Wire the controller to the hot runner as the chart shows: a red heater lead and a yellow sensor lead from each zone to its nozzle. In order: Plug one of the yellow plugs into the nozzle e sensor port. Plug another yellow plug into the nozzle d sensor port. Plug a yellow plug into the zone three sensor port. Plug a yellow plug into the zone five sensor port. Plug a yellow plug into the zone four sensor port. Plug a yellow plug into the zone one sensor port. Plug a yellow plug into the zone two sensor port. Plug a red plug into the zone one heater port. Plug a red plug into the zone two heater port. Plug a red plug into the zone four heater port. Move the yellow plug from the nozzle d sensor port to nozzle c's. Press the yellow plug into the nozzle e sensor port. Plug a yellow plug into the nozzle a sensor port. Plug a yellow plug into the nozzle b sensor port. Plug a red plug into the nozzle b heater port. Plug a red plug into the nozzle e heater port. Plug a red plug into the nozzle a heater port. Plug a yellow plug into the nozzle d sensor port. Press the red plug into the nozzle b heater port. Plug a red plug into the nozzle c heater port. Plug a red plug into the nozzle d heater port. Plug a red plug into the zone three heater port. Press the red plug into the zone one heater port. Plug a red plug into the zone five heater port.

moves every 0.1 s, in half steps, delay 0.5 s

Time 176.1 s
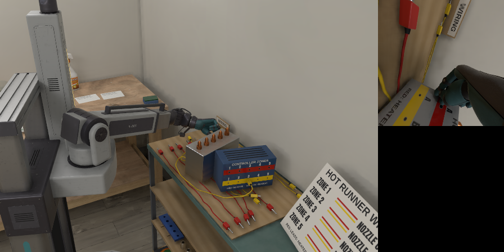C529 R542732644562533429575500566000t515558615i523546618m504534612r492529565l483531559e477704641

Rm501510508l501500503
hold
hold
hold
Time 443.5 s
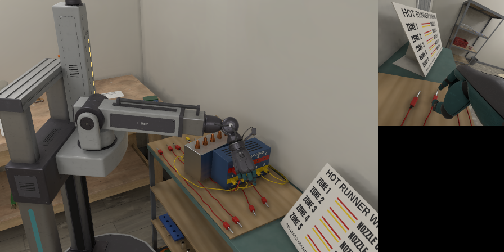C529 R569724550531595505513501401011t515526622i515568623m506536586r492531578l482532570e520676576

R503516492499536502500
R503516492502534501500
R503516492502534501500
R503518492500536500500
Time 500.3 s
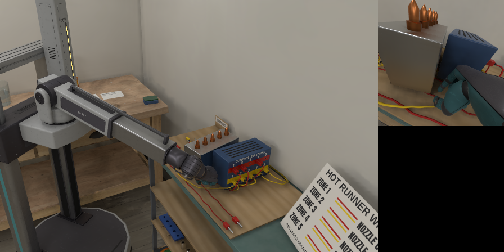C529 R521749579480591536587500549000t515534622i516562622m506536587r492531578l482532570e487700558

R499506497
R500500500
hold
Rt499499501
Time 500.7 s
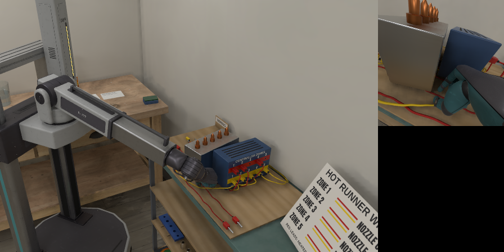C529 R520752579480591536587500549000t515534622i516562622m506536587r492531578l482532570e487702558

hold
Rt499499501
hold
hold
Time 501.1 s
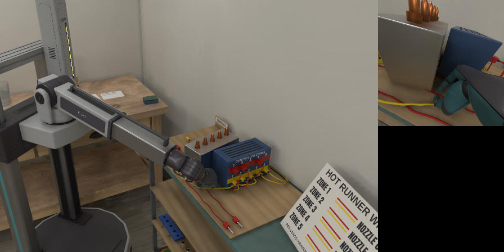C529 R520752579480591536587500549000t516534621i516562622m506536587r492531578l482532570e487703558

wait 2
Rt499498500
hold
R498504499
Rt499502500i499506501
Rt499504501i499504501
R501502498
Rt499504500i500498500
Rt499506499i500496499
Rt499506499i500495499
Ri500498500
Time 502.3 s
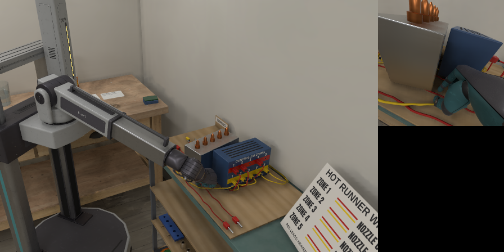C529 R520752579480591536587500549000t515535621i516563622m506536587r492531578l482532570e487703558

Rt499505500i500502501
R502504501i500502500
Rt499505499i500498500
Ri500498500
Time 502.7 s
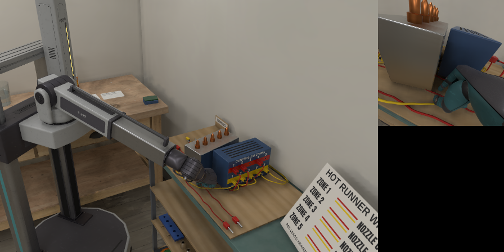C529 R520752579480591535587500549000t516537623i515564622m506536587r492531578l482532570e487702557

R502504501i500501500
Ri500499500
Ri501496499
hold
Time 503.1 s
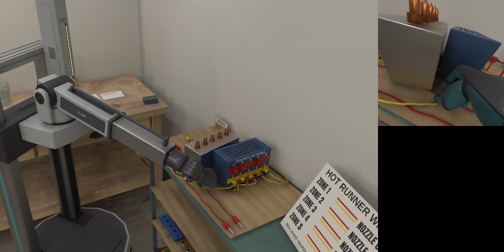C529 R520752579480591535587500549000t516539623i516563622m506537587r492531578l482532570e487702557

hold
Ri499505501
Rt499502499i499506501
hold
Ri500501500
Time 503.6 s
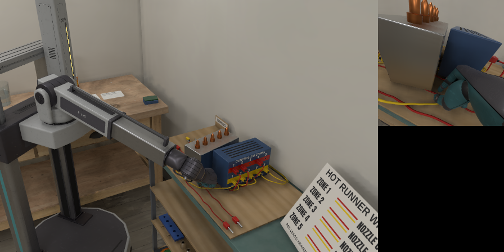C529 R520752579480591535587500549000t516540623i516561622m506537587r492531578l482532570e487702557

Ri500501500
Rt499502499i500501500
hold
Rt499501499i500502500
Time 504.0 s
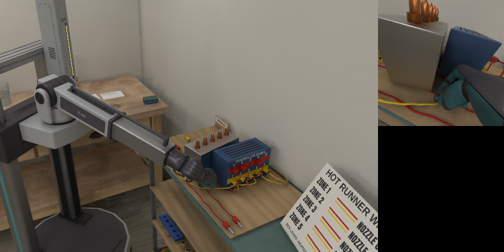C529 R520752579480591535587500549000t516540623i516563622m506537587r492531578l482532570e487702557

hold
Rt500509497i500498500m500499499r500500499
Rt502523489i503482495m500498496r500499496l501500498
Rt505535478i506467487l501499496
Rt505535474i506465482m500498496r500499496l502499496
Rt497492503i498513502m500500501r500501502l500501503
Rt497494504i499509502
Rt497495504i499507502
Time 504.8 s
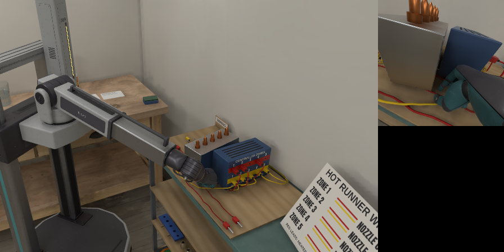C529 R520752579480591536587500549000t516539622i516565622m506536587r492531578l482532570e487702558

hold
Ri500498500
Ri500496499
Ri500495499
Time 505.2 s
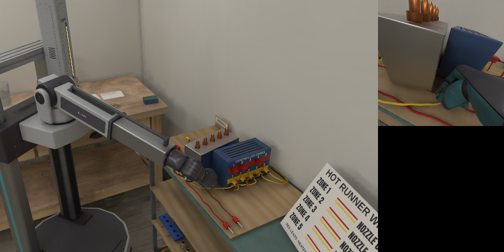C529 R520752579480591536587500549000t518549618i517558621m506537585r492530575l483531567e487703558

Ri500498500
Ri500502501
hold
Ri500498500
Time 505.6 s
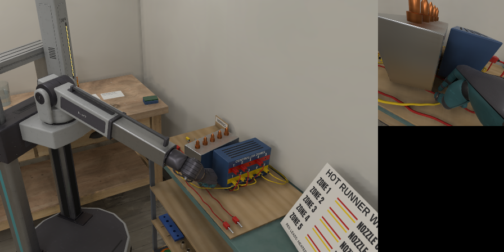C529 R520752579480591536587500549000t517544622i516565623m506537587r492532578l482532570e487703558

Ri501496499
R500502500i501495499
R500504500
Ri499504501
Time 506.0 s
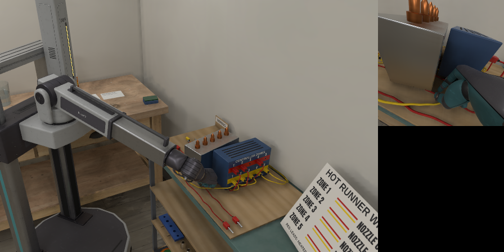C529 R520752579480591536587500549000t517544622i516563622m506537587r492532578l482532570e487703558

hold
Ri499502501
Ri501497499
Ri501496499
hold
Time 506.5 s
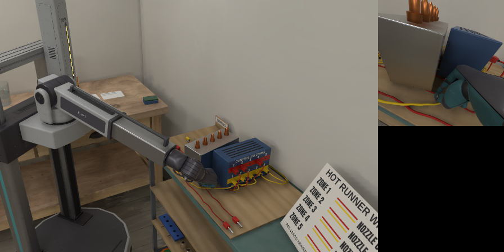C529 R520752579480591536587500549000t517544622i517558621m506537587r492532578l482532570e487703558

Ri499505501
hold
hold
Ri500501500
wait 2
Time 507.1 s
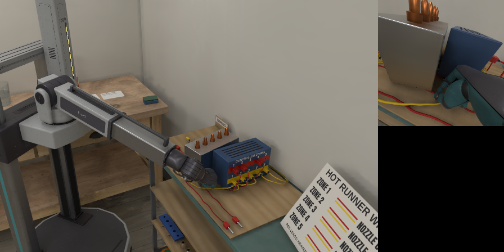C529 R520752579480591536587500549000t517544622i517559621m506537587r492532578l482532570e487703558

Ri500501500
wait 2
Ri499503501
Rt500516492i501488497m501498498r500499497l500500499
Rt503531481i505471489m501498496r500499496l501499496
Rt505539471i508460480r500499496
Rt504534474i507466482m500498496r500499496l502499496
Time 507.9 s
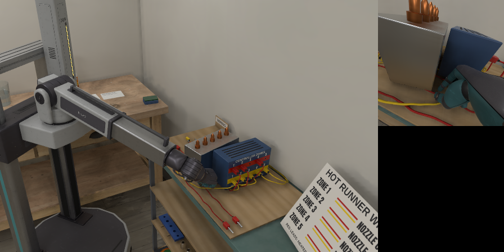C529 R520752579480591536587500549000t517544622i516564622m506537587r492532578l482532570e487703558

R501500498498500503500m500498496r500499496l502500496
R503502499493500514500m500498496r500499496l502500496
R504502501490500518500m500498496r500499496l501499496
R503502499493500510500m500498496r500499496l500499496
Rm501498496r500499496
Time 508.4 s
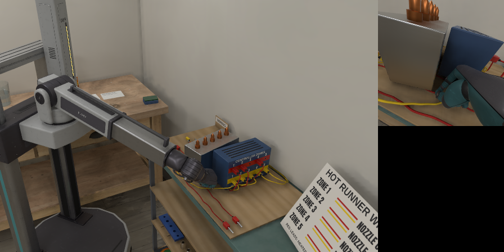C529 R520752579480591536587500549000t519550619i516558621m506537586r492531576l482532568e487703558

Rt495492504i499510502m500501505r499501503l500501504
R501500498t495496503i499507501r499502509l499502511
Rt495493503i499505501
hold
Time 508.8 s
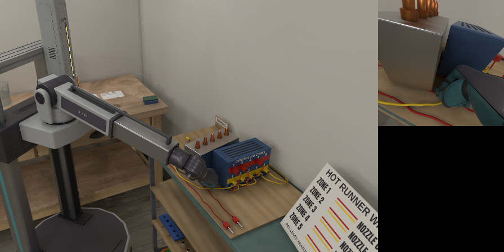C529 R521752579473591532587509549000t520552619i516559621m506536583r492530571l484531562e490701559

Rt497498501i500503501
Rt497502500i500502500
Ri500501500
hold
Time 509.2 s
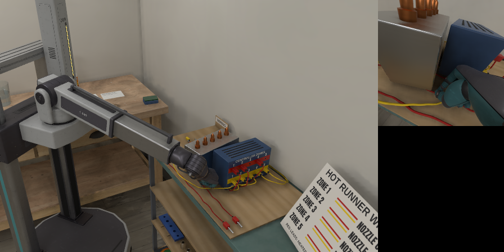C529 R520752579472591531587510548000t519549620i516560622m506535583r492529571l483530562e491700559

Ri499503501
hold
hold
Ri500501500
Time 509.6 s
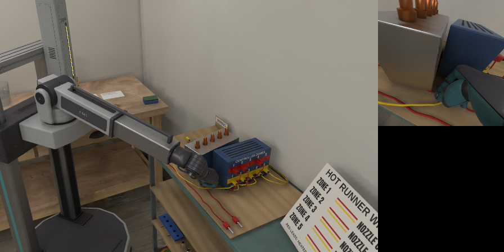C529 R521752579472591531587510548000t518546622i516561622m506535585r491531579l482532570e491700560

Ri500497500
hold
Rt497499500i499502501
Ri500499500
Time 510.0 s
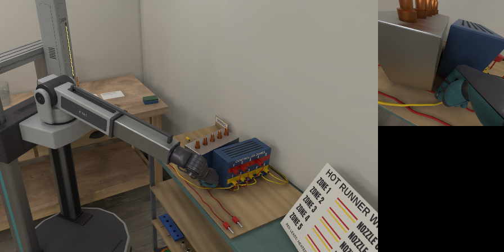C529 R521752579472591531587510548000t518547622i516561622m506536585r491531579l482532570e491700560

Ri500496499
Rt497499500
hold
Rt497499500i500498500
R499494497501502498500t497489499i500501500
R497476493502508494500t496487499
R498460489501514491500t497490499
R496456488500522493500t499497500
R496460485498530496500t500498501i499503501
R496464485498532496500t500495501i499506501
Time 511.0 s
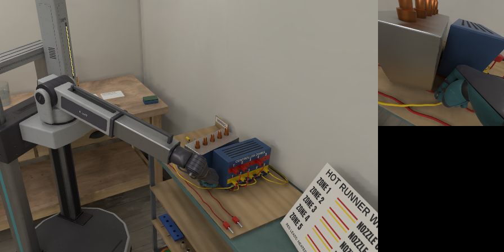C529 R521752579472591531587510548000t518546622i516559622m506536585r491531579l482532570e491700560

R495468487497532498500t500492500i499509501
R493468486497532498500
R493470486497532498500
R493474486497532498500
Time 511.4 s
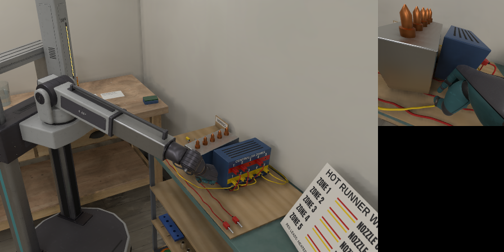C529 R521745578480592534592506539000t515535621i516559622m506536587r491531579l482532570e485695559

R495476487497532498500
R493478486497532498500
R492482487497532498500
R492486487497532498500
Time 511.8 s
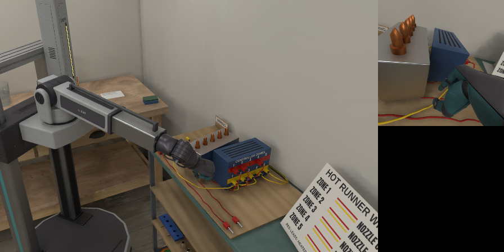C529 R520738575489593535598505518007t515529622i515566623m506536587r491531579l482532570e476688562

R492490490496532499500
R491492489496532499500
R490494490497530498500
R493496493497524498500
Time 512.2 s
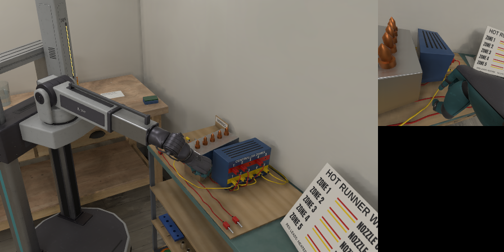C529 R519732572499594534600503493010t515527622i515569623m506536587r491531579l482532570e469683567

R496500495498514499500
R499500497498506499500
hold
hold
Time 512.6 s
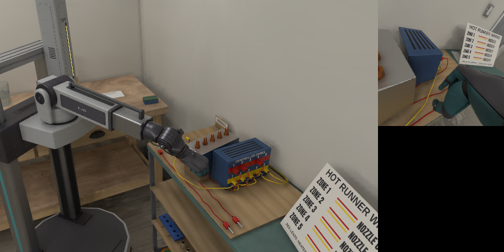C529 R517729569510595530594501466011t515527622i515569623m506536587r491531579l482532570e463680573

hold
hold
R501502498
hold
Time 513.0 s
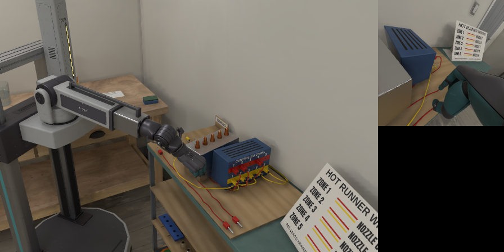C529 R516729568514595528589500455011t515527622i515569623m506536587r491531579l482532570e461680576

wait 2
B505498500
B517493500
R503504495 B530488500
B540484500
R502504497502500501500 B548480500
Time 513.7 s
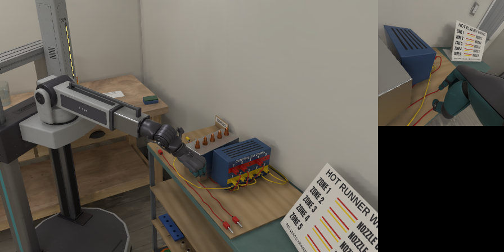C529 R516729568515595527589499455011t515527622i515569623m506536587r491531579l482532570e461680576

B552478500
B554478500
B551479500
B545481500
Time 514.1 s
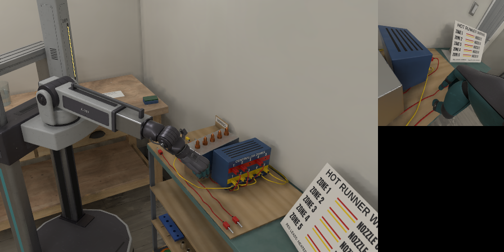C529 R521729563515595527589499455011t515527622i515569623m506536587r491531579l482532570e466681570

B535485500
R497496501 B524490500
hold
hold
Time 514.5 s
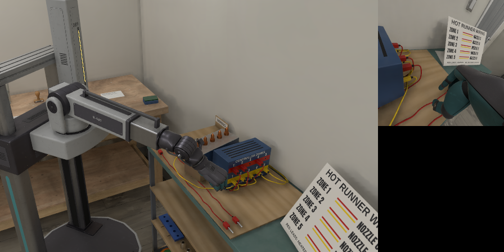C529 R537729545514595528589500455011t515527622i515569623m506536587r491531579l482532570e483681553

hold
hold
hold
R501500498500508500500
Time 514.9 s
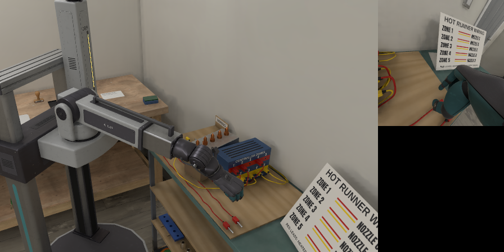C529 R549730533514595528589500455011t515527622i515569623m506536587r491531579l482532570e494680540

R499500497499518502500
R499500497499526502500
R500500500499532502500
R501502498498534503500
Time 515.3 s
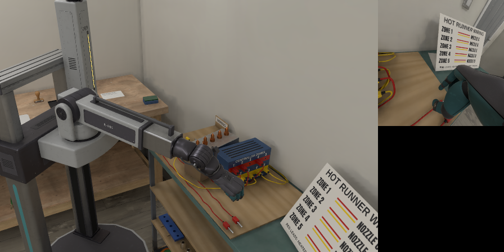C529 R549729532514595528589500455011t515527622i515569623m506536587r491531579l482532570e494680540

R499502497499534504500
R499502497499536502500
R501502498498536503500
R501502498498536503500
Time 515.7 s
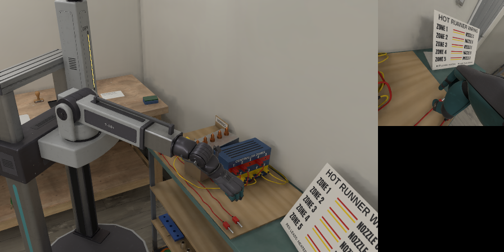C529 R549729532517595526583500444011t515527622i515569623m506536587r491531579l482532570e494680544

R501502498498536503500
R499504497498534503500
R501504496498534503500
R502504497499536502500
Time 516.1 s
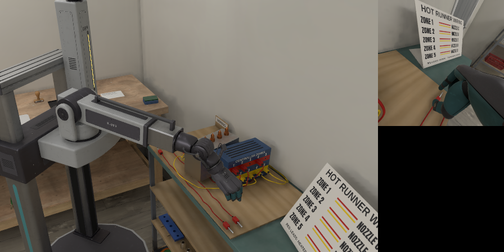C529 R549729531521596520565501424011t515527622i515569623m506536587r491531579l482532570e495680551

R502504497499536502500
R502504497498534503500
R501504498499536504500
R501504498499536504500
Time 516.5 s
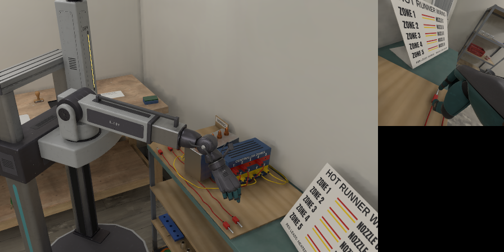C529 R549730531524596513543501410011t515527622i515569623m506536587r491531579l482532570e499680557

R501504496498534503500
R502506497499534502500
R502506497501536503500
R501508496501534503500
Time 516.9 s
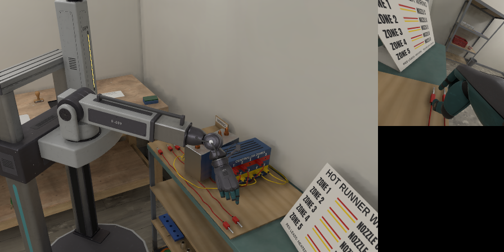C529 R549731530525597505517501401011t515527622i515569623m506536587r491531579l482532570e505681562

R502510497499534502500
R502512497500536500500
R502514497500534500500
R501518496502536501500
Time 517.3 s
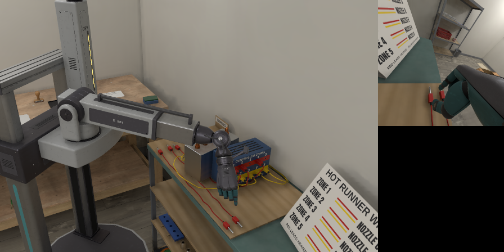C529 R550731530523597498490500401011t515527622i515569623m506536587r491531579l482532570e513681566

R501518496502536501500
R501518496500534500500
R501520496500534500500
R503522495502534501500
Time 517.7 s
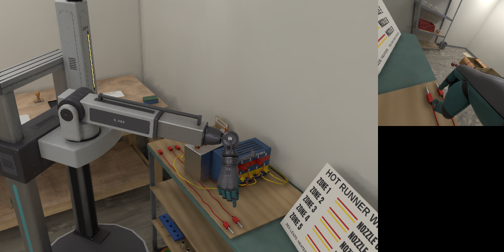C529 R550733529522597492467500406011t515527622i515569623m506536587r491531579l482532570e522683567

R503524495502536501500
R502524494502536501500
R502522494499534502500
R501518496500526500500
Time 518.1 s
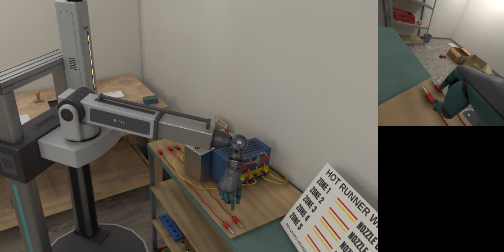C529 R550737528519597486440500420011t515527622i515569623m506536587r491531579l482532570e530687566

R499512497502518501500
R499506497
R501502498500502500500
hold
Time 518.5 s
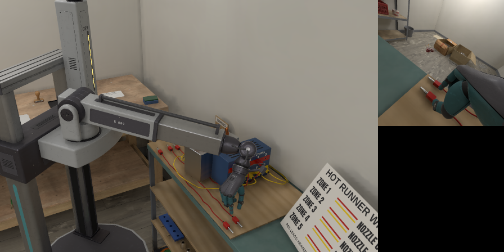C529 R550742528514597482421500439011t515527622i515569623m506536587r491531579l482532570e539691562

hold
hold
R499504497
R499510497
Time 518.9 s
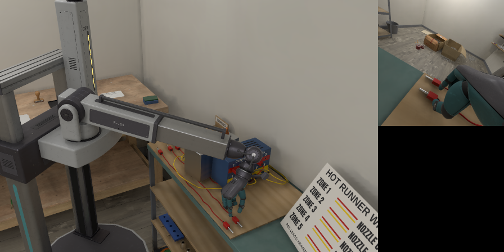C529 R550745527511597480413500451011t515527622i515569623m506536587r491531579l482532570e543694560

R501512498
R501510498
R502510497
R502512497
R501512498
